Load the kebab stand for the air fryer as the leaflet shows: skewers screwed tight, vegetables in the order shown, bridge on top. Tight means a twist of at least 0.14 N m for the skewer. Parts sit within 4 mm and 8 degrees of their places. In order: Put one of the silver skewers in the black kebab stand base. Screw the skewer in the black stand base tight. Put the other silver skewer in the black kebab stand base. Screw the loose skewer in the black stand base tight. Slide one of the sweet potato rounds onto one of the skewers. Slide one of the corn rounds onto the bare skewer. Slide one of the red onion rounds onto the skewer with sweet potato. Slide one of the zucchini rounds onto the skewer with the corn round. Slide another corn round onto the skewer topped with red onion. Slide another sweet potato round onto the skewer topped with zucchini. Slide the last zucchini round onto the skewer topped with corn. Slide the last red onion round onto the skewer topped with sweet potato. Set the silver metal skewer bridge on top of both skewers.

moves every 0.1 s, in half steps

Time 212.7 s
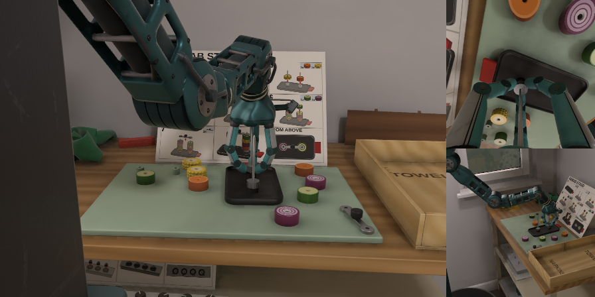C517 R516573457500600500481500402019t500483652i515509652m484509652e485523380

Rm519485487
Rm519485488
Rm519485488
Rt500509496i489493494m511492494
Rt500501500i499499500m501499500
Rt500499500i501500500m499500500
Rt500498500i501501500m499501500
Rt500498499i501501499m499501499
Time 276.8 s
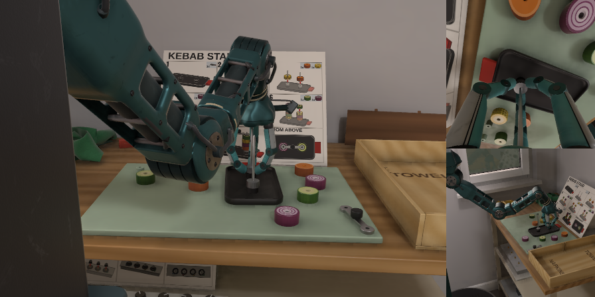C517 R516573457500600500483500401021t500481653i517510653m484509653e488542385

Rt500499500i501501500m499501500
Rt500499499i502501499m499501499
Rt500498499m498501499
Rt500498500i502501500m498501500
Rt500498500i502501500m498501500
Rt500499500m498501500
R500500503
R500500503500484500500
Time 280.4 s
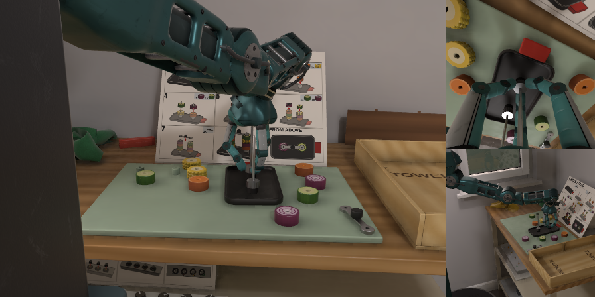C517 R516574458500600500599500483019t500482651i515509652m485509651e501515397

R500500500500544500500
R500500500500554500500
R500500500500554500500
R500500500500556500500
R500500500500556500500
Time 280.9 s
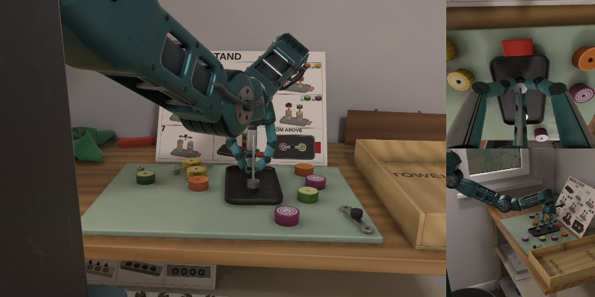C517 R516574458500600500579500439019t500482651i515509652m485509652e498528391

R500500500501554499500
R500500500501554499500
R500500500500556500500
R500500500500556500500
R499500501500554500500
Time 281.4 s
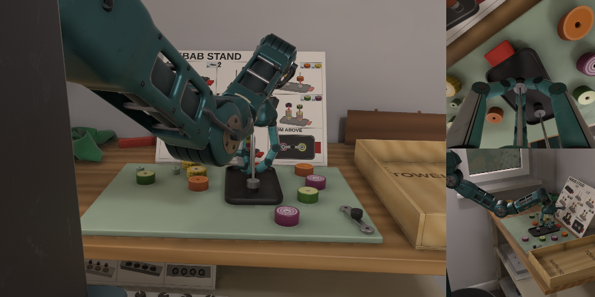C517 R516574457500600500541500409019t500482651i515509652m485509652e494537387

R499500501500554500500
R499500501500554500500
R499500501499554499500
R499500501499554499500
R499500501500552500500
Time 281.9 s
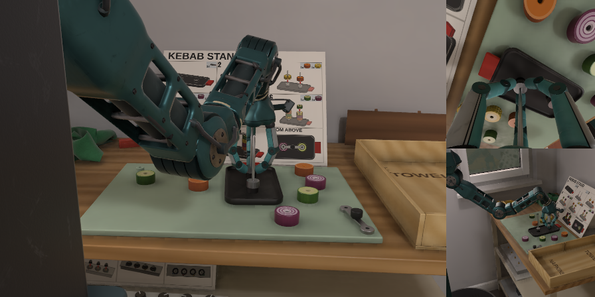C517 R516574457500600500494500400019t500482651i515509652m485509652e489541385

R499500501501534499500
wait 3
Rt500508497i490494495m510494495
Rt500499500i499500500m501500500
Ri501500500m499500500
Rt500499500i501501500m499501500
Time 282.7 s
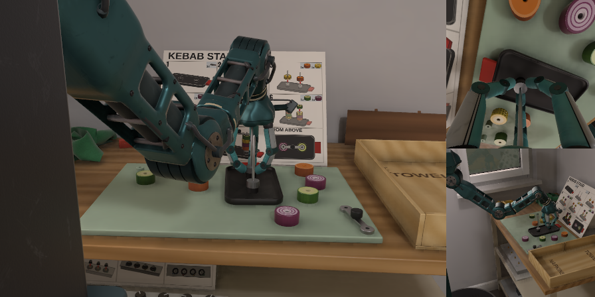C517 R516573457500600500483500401022t500480652i517510652m483510652e487543385

Rt500498499i501501499m499501499
hold
Rt500499500
hold
R501500499
hold
R501500499499486501500
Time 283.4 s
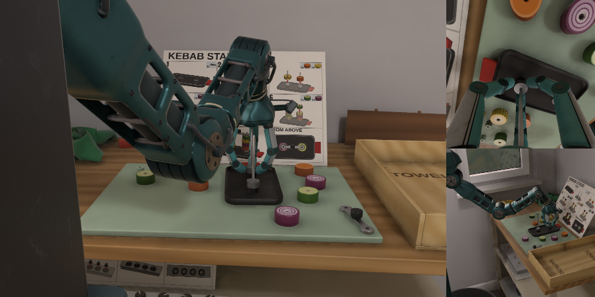C517 R516574458500600500484500401025t500479652i518511652m482510651e487542385

R500500497499458501500
R500498497500436500500i501500500m499500500
R500500500500426500500t500499501i501501501m499501501
R500500500500426500500
R501500501501426501500
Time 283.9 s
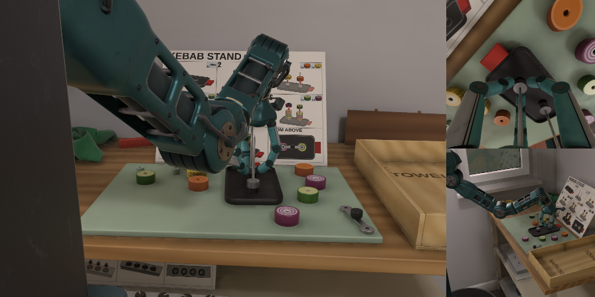C517 R516574457500600499535499406027t500478652i519511652m481511652e492539386

R501500501501426501500
R501500501500426500500t500499500m499500500
R500500500500428500500i501500500
R500500500500428500500
R500500500500426500500
